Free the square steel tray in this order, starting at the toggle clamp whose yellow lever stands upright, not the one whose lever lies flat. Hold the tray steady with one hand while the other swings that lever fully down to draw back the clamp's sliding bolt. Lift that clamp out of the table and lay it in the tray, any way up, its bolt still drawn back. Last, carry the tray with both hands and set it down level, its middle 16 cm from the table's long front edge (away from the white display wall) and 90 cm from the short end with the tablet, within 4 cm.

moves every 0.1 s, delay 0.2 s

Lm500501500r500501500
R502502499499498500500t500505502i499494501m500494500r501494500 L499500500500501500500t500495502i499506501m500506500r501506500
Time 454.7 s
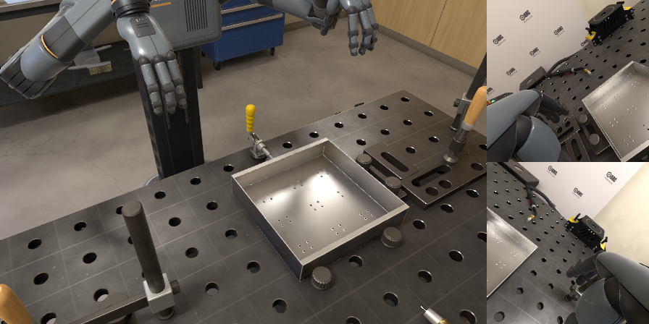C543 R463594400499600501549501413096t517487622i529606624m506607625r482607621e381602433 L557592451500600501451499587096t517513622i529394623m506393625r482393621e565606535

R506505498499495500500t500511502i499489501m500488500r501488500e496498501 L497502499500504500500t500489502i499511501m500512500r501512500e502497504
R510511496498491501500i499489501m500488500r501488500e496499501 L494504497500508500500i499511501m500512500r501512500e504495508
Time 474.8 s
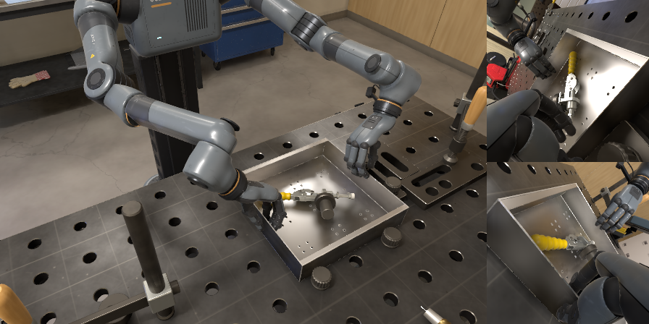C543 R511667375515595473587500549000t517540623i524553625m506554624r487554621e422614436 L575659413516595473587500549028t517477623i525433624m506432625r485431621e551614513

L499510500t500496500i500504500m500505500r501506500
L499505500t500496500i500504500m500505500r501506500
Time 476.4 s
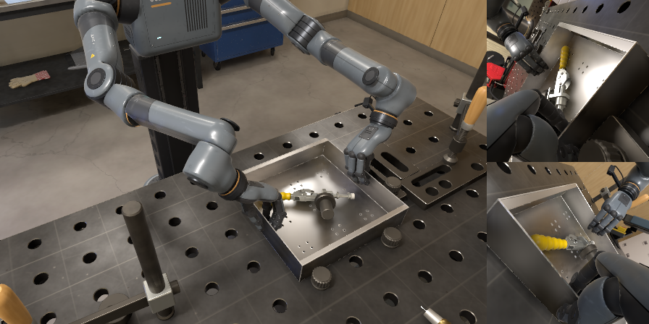C543 R511667375515595473587500549000t517540623i524553625m506554624r487554621e422614436 L574665412516595473587500549000t517462623i524446625m506445625r487445621e550616513

R496497499 L500497502
R493496498 L500496503m500511494
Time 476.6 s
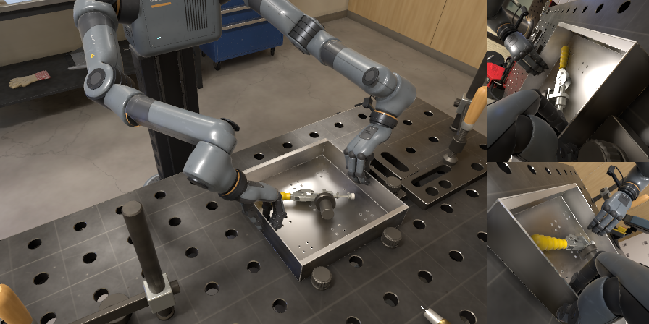C543 R511667375515595473587500549000t517540623i524553625m506554624r487554621e422614436 L574665412516595473587500549000t516460623i524447625m506446624r487446620e550616513

R491493498 L500494504r500505498
R489491498 L499491504
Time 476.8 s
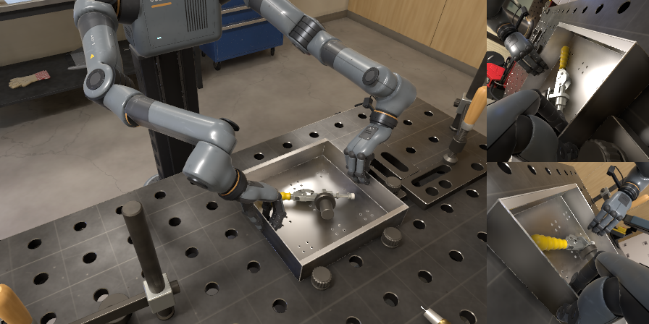C543 R511667375515595474587500550000t517540623i524553625m506554624r487554621e421614436 L574665413515595473587500549000t516460622i524447625m506446624r487446620e550616513

R489487498 L499487505
R490482499t505535480i498476488m500489494r501494497 L500482505
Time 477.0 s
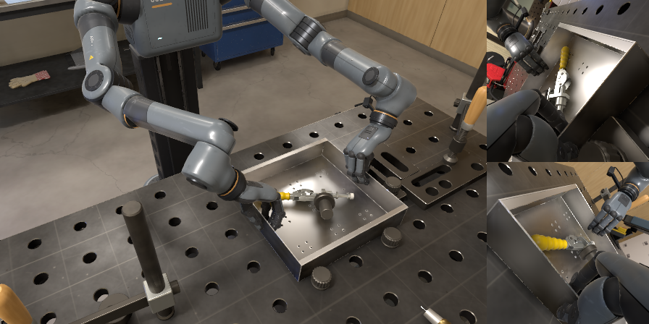C543 R510667375515595474587500550000t517541623i524554625m506555625r487554621e421614435 L574665413515595473587500549000t516459622i524446625m506446624r487445621e550616514

R491478500 L500477505
R490476500 L499475506
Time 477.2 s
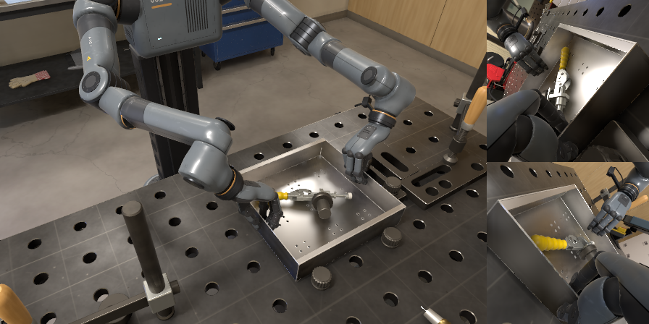C543 R509665375515595474587500550000t517541623i524554625m506555625r487555621e419615435 L573664413515595474587500549000t517459622i524446625m506445625r487445621e550617514

R491477500 L499476505
R492479499e490493496 L499478504
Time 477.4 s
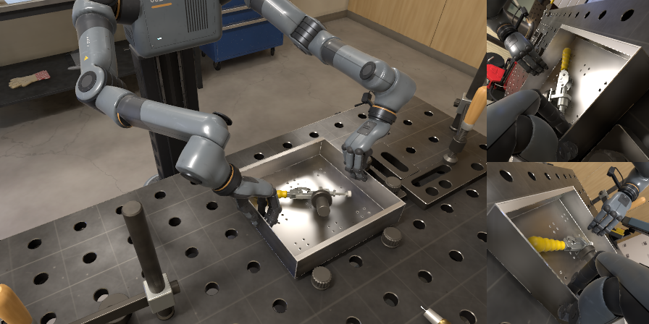C543 R508662375515595474587500550000t516542622i524555626m506556625r487556622e417614435 L572661413515595474587500549000t516458622i524445626m506445625r487444621e551617515

R493484499 L501483504
hold
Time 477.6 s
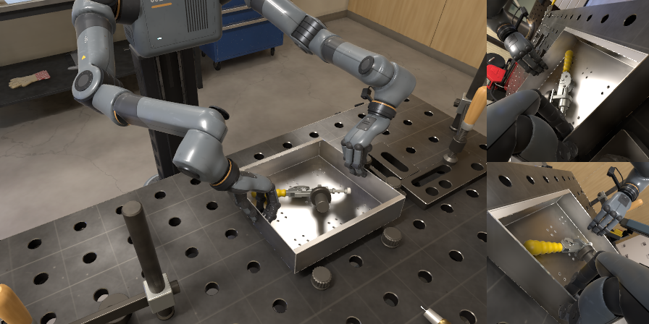C543 R507659376515595474587500550000t515543622i524555626m506556625r487556622e416614434 L571658413515595474587500549000t516458622i524445626m506445625r487444621e552616516

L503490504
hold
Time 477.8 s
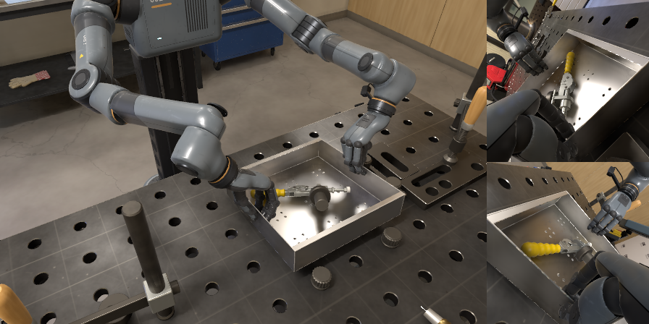C543 R506658376515595474587500550000t515543622i524556626m506556625r487556622e414613434 L571657413515595474587500549000t516458622i524445626m506444625r487444621e552616516

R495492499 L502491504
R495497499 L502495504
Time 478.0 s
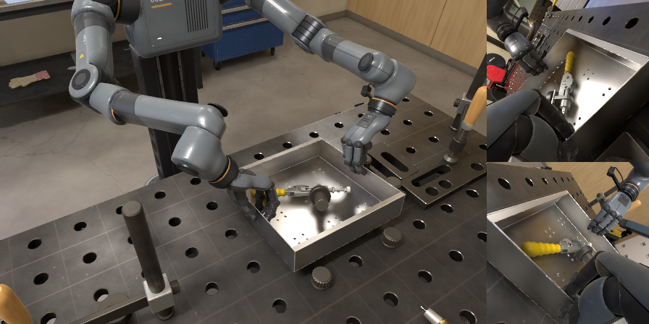C543 R507658376515595474587500550000t515543622i524556626m506556625r487556622e414613434 L571657413515595474587500549000t516458622i524445626m506444625r487444621e552616516

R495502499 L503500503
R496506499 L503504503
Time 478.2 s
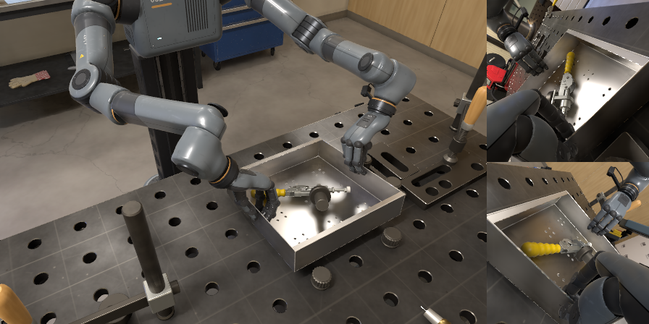C543 R506659376515595474587500550000t515543622i524556626m506556625r487556622e415613434 L571657413515595474587500549000t516458622i524445626m506444625r487444621e552616516

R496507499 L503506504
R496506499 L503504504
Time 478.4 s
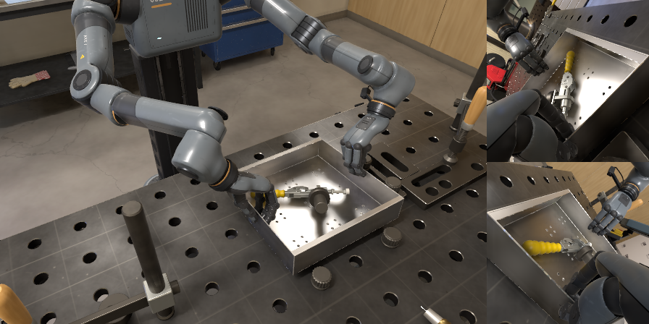C543 R506661376515596474587500550000t515543622i524556626m506556625r487556622e415614434 L571659413515595474587500549000t516458622i524445626m506444625r487444621e552617516

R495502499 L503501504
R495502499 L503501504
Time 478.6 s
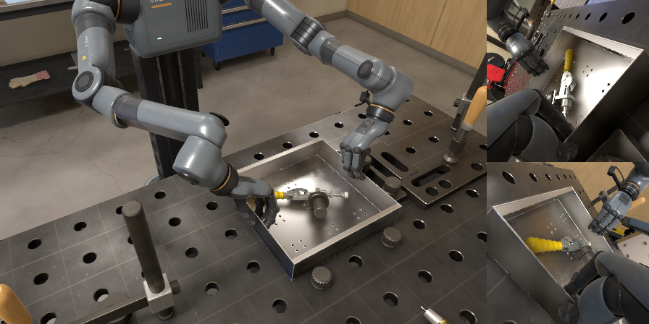C543 R507663376515595474587500549000t515543622i524555626m506556625r487556622e416615434 L571661413515595473587500549000t516458622i524445626m506444625r487444621e551617516

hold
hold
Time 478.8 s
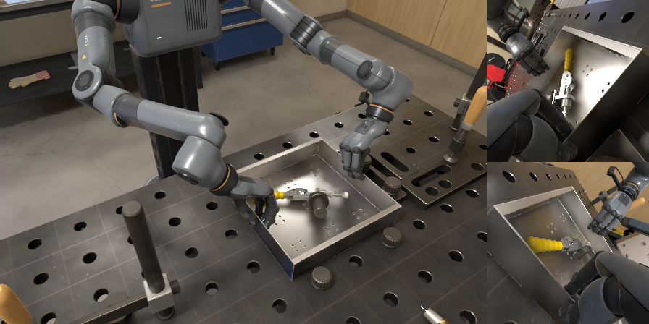C543 R506664376515595474587500549000t515543622i524555626m506556625r487556622e416615435 L571661413515595473587500549000t516458622i524445626m506444625r487444621e551617516

R497501499t504518493i499486495m500493497r500496499 L502500503t503483493i499513495m500507497r500503499
Rt500499500i500499500m500499500r500499500 L501500502t501500500i500501500m500501500r500501500
R498501500i500501500m500501500r500501500 L500500501t500501500i500499500m500499500r500499500
R499501500t500499500i500501500m500502500r500502499 L499500501t500501500i500499500m500498500r500498500
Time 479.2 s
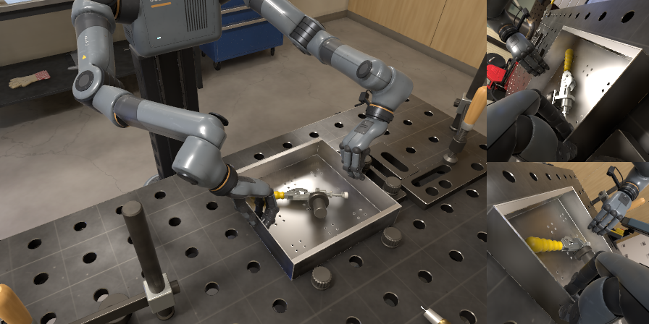C543 R506664376515595474587500549000t515543622i524555626m506556625r487556622e416615435 L571661413515595473587500549000t515458622i524445626m506444625r487444621e551617516

Rt500499499i500502499m500502499r500502499 L498500500t500501499i500498499m500498499r500498499
R500502501t500498499i500502499m500502499r500503500 L498500500t500502499i500498499m500497499r500497500
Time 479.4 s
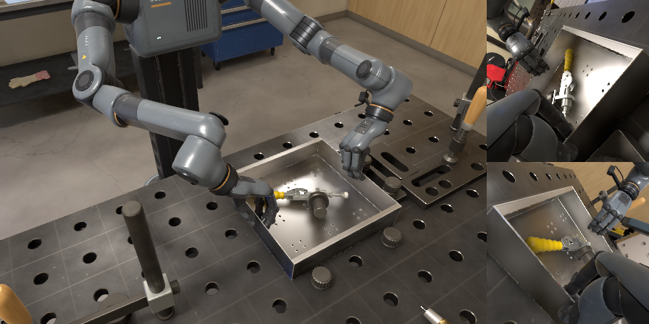C543 R506663376515595473587500549000t515541623i524557627m506558626r487558623e416615435 L571661413515595473587500549000t516460622i524444626m506443626r487443622e551618516

R500506501t501490500i501511499m500507499r499507500 L498503500t501509500i501489499m500494499r499494500
R501509500500499500500i501508499m500506500r500505500 L499507500t501511501i501493499
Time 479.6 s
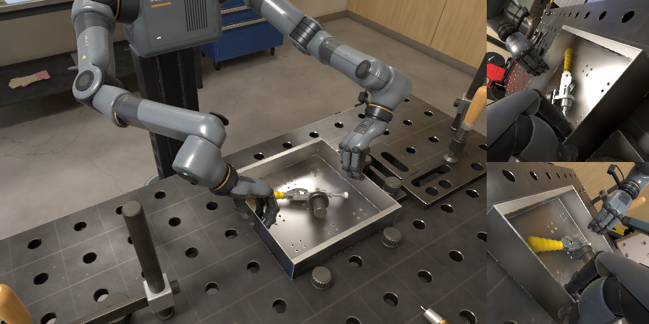C543 R506664376515595473587500549002t515540623i524558626m506559626r486559622e416615435 L571662414516595473587500549002t515461622i524443626m506442626r486442621e551618516

R501506500t502493501i500504499m500503500r500502499 L499508500t501508502i500496500m500497500
Rt501497501i500498500 L500507499t501502501i500501500
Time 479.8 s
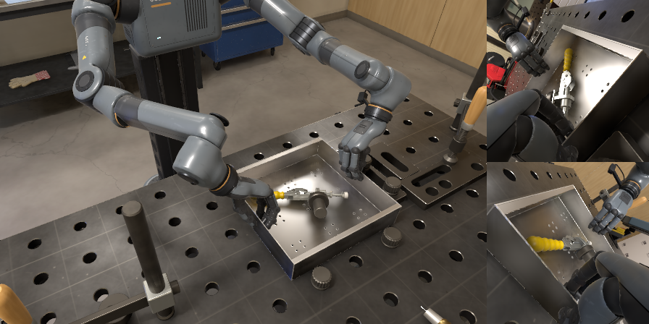C543 R506665376515595473587500549011t515536622i525563625m506562625r486563622e417615435 L570663414516595473587500549010t516465622i525438625m506438625r486438621e551618516

R500500501t501499501i500497500
Rm500499500
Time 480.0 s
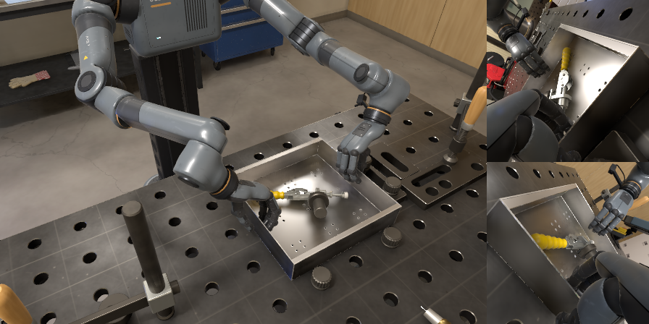C543 R507666376515595473587500550017t516532623i525566625m506565625r486564622e417615435 L570664414516595473587500549018t516470623i525435625m506437625r486436621e550619516

hold
hold
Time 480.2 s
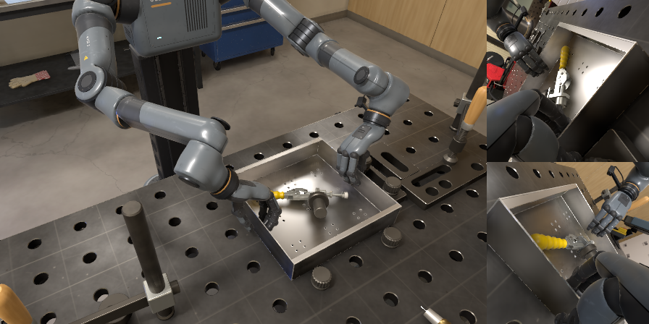C543 R507666376515595473587500550017t516531623i525564625m506564625r486563621e417615435 L570665413516595473587500549017t517470623i525436625m506437625r486436621e550619516

hold
hold
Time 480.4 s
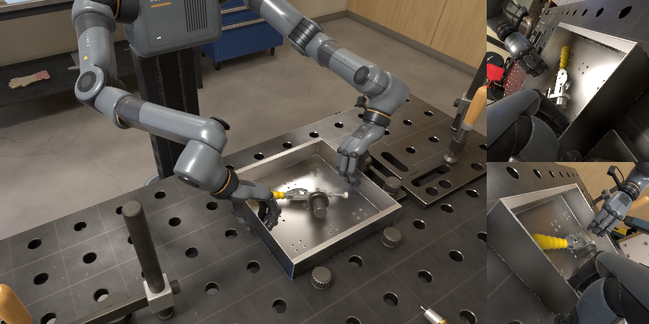C543 R507666376515595473587500550016t517530624i525563625m506563625r486563621e417616435 L570665413516595473587500549016t517469623i525437625m506437625r486436621e550619516

L500500501
L501501501
hold
R500500500
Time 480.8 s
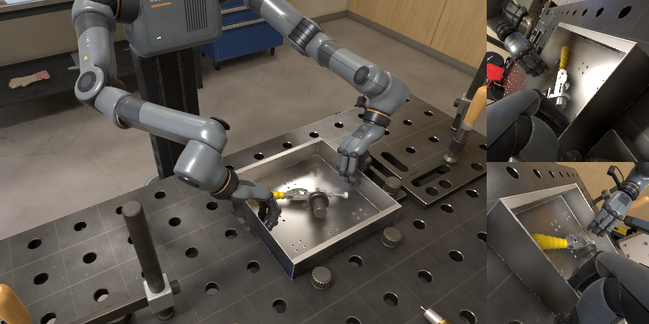C543 R506666376515595473587500550016t517530624i525563625m506563625r486563621e417616435 L570665413516595473587500549016t517469623i525437625m506437625r486436621e550619516

hold
hold
Rt500505500i499494500m500494500r500495500 Lt500496501i499506500m500505500r501506499
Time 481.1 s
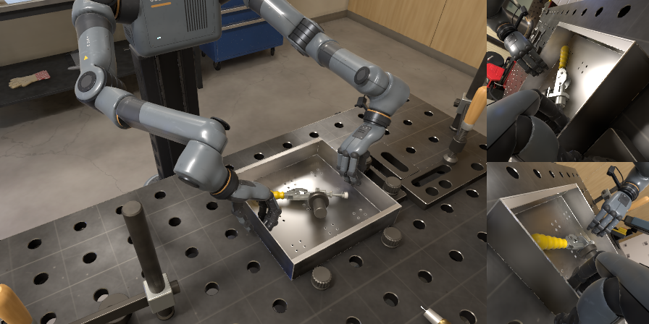C543 R507667376515595473587500550016t517530624i525563625m506563625r486563621e417616435 L571665413516595473587500549016t517469623i525437625m506437625r486436621e550619516

hold
Rt500505500i499494500m500494500r500495500 Li499506500m500506500r501506500
Rt500505500i499494500m500494500r500495500 Lt500494500i499507500m500506500r500505500
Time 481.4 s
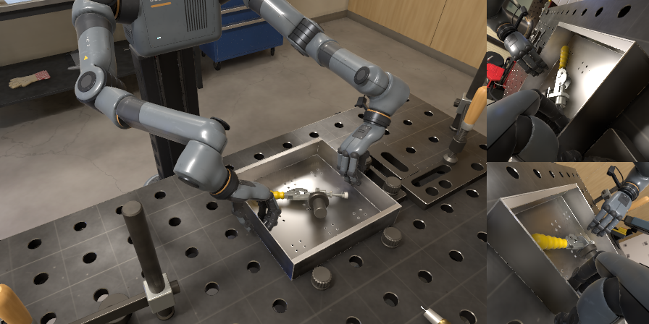C543 R507667376515595473587500550009t517534624i525559625m506559625r486560621e417615435 L571665414516595473587500549010t517467624i525440625m506440625r486440621e550619516

Rt500504500i499494500m500494500r500495500 Lt500494500i499506500m500506500r500504500
Rt500505500i500498499m500499499r500495500 Lt500494500m500503500r500505500
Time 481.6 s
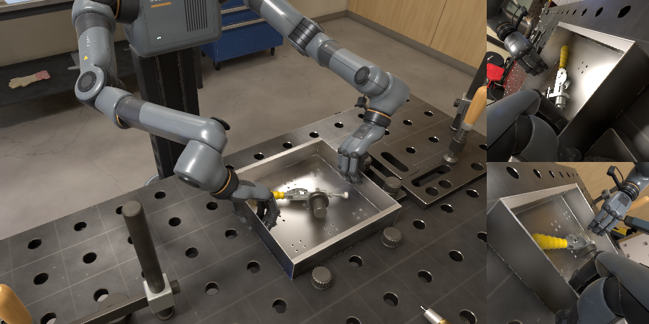C543 R507666376515595473587500550005t517536624i524557625m506557625r486558621e417615435 L571665414516595473587500549005t517465624i524443625m506443625r487443621e550619516

Rt500505500r500495500 L500500500500499500500t500498499i500504499m500502499r501506500
Rt501507498i499492498m500495498r500498499 L501500500t502485494i499511495m500505497r500503499
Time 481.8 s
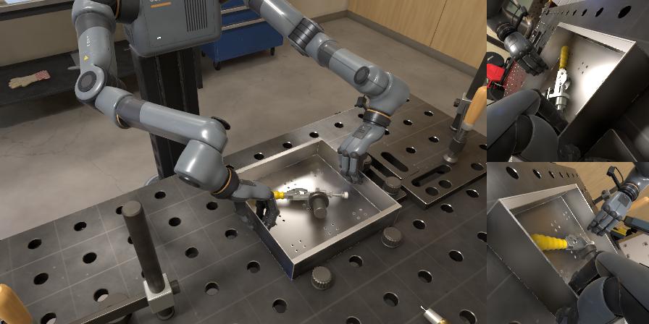C543 R507666376515595473587500550001t517538624i524555626m506555626r487556621e417615435 L570665413515595473587500549001t517462624i524445626m506445626r487444621e550619516

Rt503520491i499484494m500490496r500495498 Lt504472486i499518491m500509495r500505498
Rt505532482i498476489m500486494r501492497 Lt506463479i498523488m500511494r501507497
